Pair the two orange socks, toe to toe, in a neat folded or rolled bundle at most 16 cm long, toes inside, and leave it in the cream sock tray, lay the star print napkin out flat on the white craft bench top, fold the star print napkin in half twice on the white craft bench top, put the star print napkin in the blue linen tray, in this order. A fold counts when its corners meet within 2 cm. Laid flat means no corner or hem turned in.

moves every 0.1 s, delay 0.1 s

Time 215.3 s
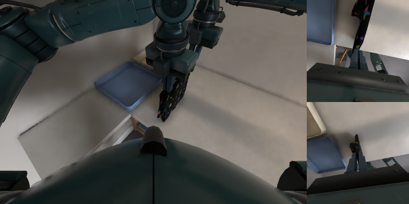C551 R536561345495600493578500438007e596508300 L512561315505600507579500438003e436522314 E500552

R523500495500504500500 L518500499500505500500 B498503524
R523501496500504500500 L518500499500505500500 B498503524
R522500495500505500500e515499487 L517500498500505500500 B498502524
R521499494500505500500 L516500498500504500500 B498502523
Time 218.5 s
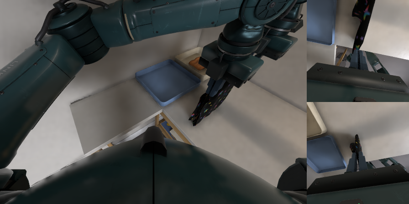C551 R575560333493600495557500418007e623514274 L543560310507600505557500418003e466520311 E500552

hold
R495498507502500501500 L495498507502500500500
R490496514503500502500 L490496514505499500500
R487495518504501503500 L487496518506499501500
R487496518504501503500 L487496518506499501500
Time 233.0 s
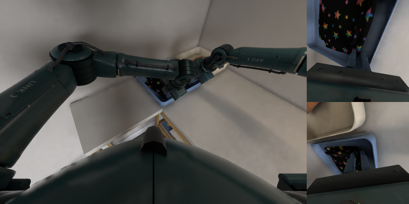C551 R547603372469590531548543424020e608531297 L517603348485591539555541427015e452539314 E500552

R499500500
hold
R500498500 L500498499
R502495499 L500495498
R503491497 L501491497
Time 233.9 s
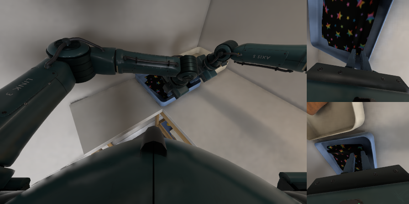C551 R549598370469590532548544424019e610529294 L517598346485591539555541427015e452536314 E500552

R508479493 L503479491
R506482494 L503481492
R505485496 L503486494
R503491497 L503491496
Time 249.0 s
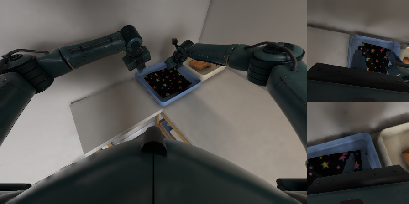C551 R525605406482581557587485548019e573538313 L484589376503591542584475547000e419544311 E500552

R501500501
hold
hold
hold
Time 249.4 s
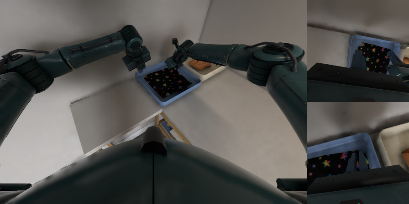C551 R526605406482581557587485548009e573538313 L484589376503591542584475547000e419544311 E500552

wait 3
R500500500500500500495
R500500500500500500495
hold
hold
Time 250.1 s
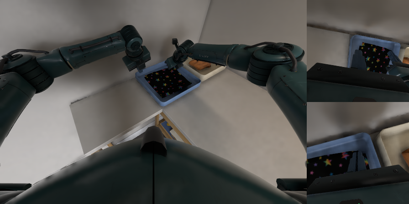C551 R526605406482581557587485548002e573538313 L484589376503591542584475547000e419544311 E500552

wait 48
R500498500499499502500
R501496501498498503500
R503496502498497503500
R504497502498497503500
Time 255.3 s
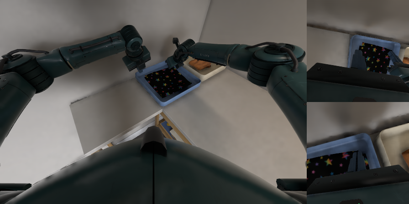C551 R526604406480581555586488549002e573539313 L484589376503591542584475547000e419544311 E500552

R504498502498497503500
R504499502498497503500
R504500502498497503500
R504500502498498503500
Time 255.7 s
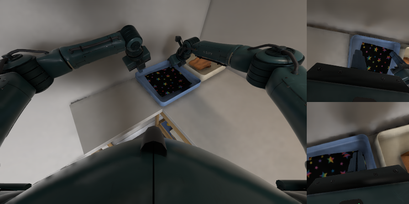C551 R527603407474581552584493553002e574541313 L484589376503591542584475547000e419544311 E500552

hold
hold
hold
hold
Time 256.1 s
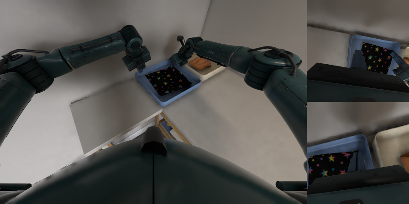C551 R528603407471582550584497555002e574542313 L484589376503591542584475547000e419544311 E500552

hold
hold
R500499501
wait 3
R500500500500500500507
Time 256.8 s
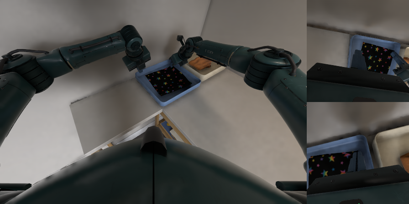C551 R528602407471582550584497555002e574542313 L484589376503591542584475547000e419544311 E500552

hold
hold
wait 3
R501499500
R502498501
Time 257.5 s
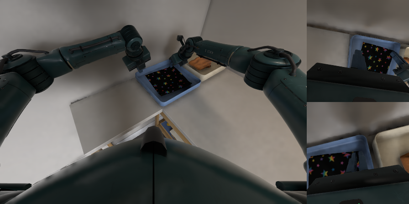C551 R528602407471582550584497555008e574542313 L484589376503591542584475547000e419544311 E500552

R503496502
R504495503
R504493503
R504492501
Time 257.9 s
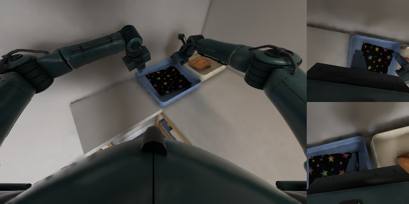C551 R530601408471582550584497555008e574541313 L484589376503591542584475547000e419544311 E500552

R504489499501501498500
R504486495502503497500
R502484491502503497500
R501485488501502498500
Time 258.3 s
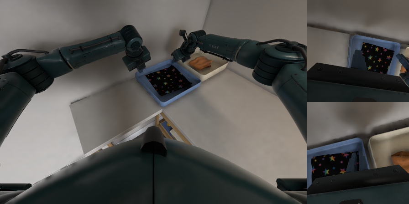C551 R531595407474581552585493553008e577538312 L484589376503591542584475547000e419544311 E500552

R499489489501501499500
R499494494
hold
hold
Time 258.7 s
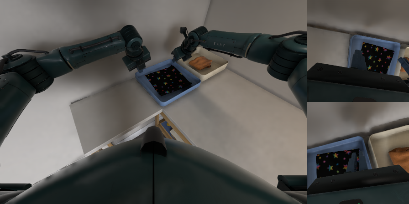C551 R531591404476581554585491551008e582533311 L484589376503591542584475547000e419544311 E500552

hold
hold
hold
R500501500
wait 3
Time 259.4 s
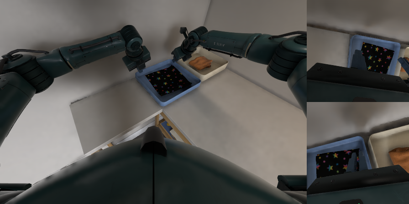C551 R531592404476581553585491551008e582533311 L484589376503591542584475547000e419544311 E500552

R502492492499502500540e507488497 L500499498501505501540
R505485484498504499540 L499499495503509502540
R507482480498505499540 L498498493503511503540
R507485478497505500540 L498499493503511503540
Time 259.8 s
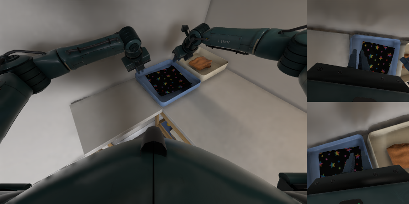C551 R532588399479582553587492548025e585529310 L483589374505589544589475539014e418544310 E500552

R508486477497506500540 L499499494503511503540
R507487476497507500540 L498499494503512503540
R507489475496508501540 L498498493503512503540
R509490475496508501540 L497498493504512504540e489495496
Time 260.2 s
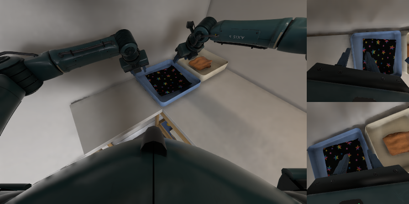C551 R536582389483584552591493540061e592522306 L482588372509588547595478523050e413544308 E500552

R509489474496508501540 L498498493504513504540
R509488473496508500536 L498498493503513503540
R509489472496508500500 L498499493503512503538
R510491471497508501500e514488486 L497499493503512504500
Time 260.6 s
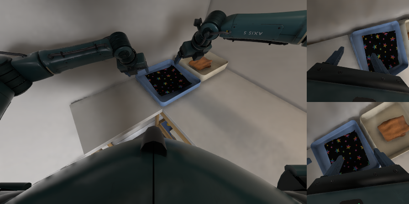C551 R539577378489587549596496529097e599517301 L482587368514586550598482503086e408542306 E500552

R510493470497507501500 L499499493503512504500
R510494469496507500500 L499498493503512503500
R510495470496508500500 L499498493503512503500
R510496471496508501500 L499499493503511503500
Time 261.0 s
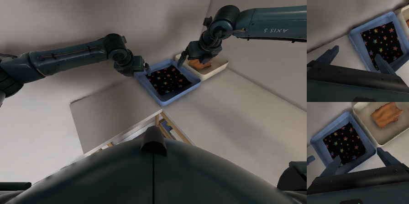C551 R544573365493589546598498518110e605512295 L481586365518584551598488485110e404541304 E500552

R509497472497507501500 L500499493503511503500
R509499474497506500500 L499499494503510502500e492495495
R506500484 L499499496502506501500
R502500495499501500500
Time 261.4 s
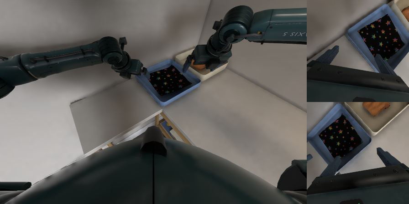C551 R548573354497590543600500508110e611511289 L480586363523583552595493470110e401541302 E500552

R500501500
hold
R500500499 L500499499
R504498492499501500500 L499495494
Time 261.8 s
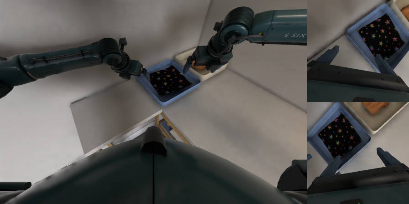C551 R548573353497590542600500508110e611511289 L481586362523582552595493469110e400541302 E500552

R508496484499502500500 L498491488
R511495478499502500500 L497487484
R511495475499502500500 L497486483
R512495475498502500500 L496486482
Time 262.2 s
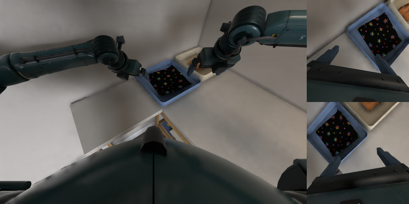C551 R551572346498591541600500506110e615511284 L480582357523582552595493469110e398540300 E500552

R512495475498503500500 L496487481
R512495475498503500500e512499481 L496487481
R512496476498502500500 L496488482
R511496477498502500500 L496488483
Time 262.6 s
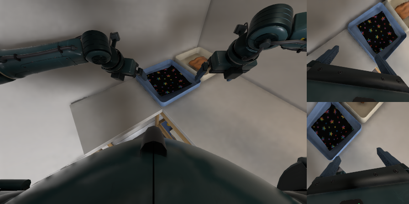C551 R556569335499592539600500502110e621512276 L478576349523582552595493469110e394537298 E500552

R509497479498502500500 L497490485
R505498487 L498494491
hold
hold
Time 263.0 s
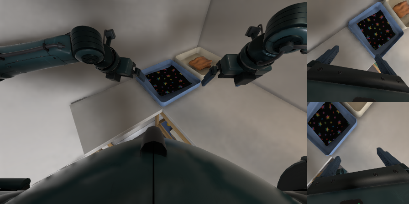C551 R560568328500593538600500500110e625513270 L477573344523582552595493469110e392535296 E500552

hold
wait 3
L501499499
hold
hold
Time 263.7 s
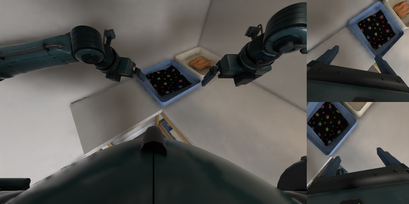C551 R560568328500593538600500500110e625513270 L477573344523582552595493469110e392535296 E500552

hold
hold
hold
hold
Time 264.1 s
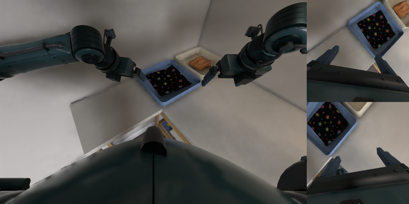C551 R560568329500593538600500500110e625513270 L477573344523582552595493469110e392535296 E500552

hold
hold
hold
hold
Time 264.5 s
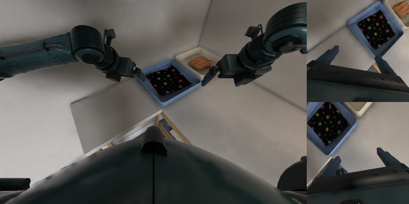C551 R560568329500593538600500500110e625513270 L477573344523582552595493469110e392535296 E500552

done
